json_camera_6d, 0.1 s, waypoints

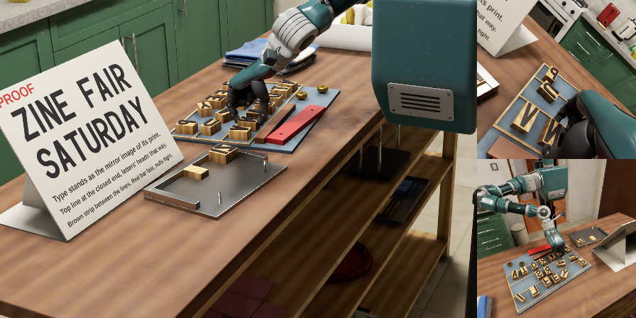R 21 -88 1713, 5 91 41, -93 -11 35, 23, tips 15 20 124, 15 72 125, 7 44 68, -10 41 60, -21 40 55. Base. Camera 664, -5 -91 -41
{"arm": {"position": [0.021, -0.088, 1.713], "rotation": [-0.365, 0.400, -0.840, -0.930, -0.110, 0.352], "gripper": 0.023, "thumb": [0.015, 0.020, 0.124], "index": [0.015, 0.072, 0.125], "middle": [0.007, 0.044, 0.068], "ring": [-0.010, 0.041, 0.060], "little": [-0.021, 0.040, 0.055]}, "base": [0.000, 0.000, 0.000]}

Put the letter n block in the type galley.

{"arm": {"position": [0.021, -0.092, 1.710], "rotation": [-0.365, 0.400, -0.840, -0.930, -0.110, 0.352], "gripper": 0.008, "thumb": [0.016, 0.033, 0.122], "index": [0.016, 0.060, 0.123], "middle": [0.007, 0.044, 0.063], "ring": [-0.010, 0.042, 0.057], "little": [-0.021, 0.041, 0.051]}, "base": [0.000, 0.000, 0.000]}
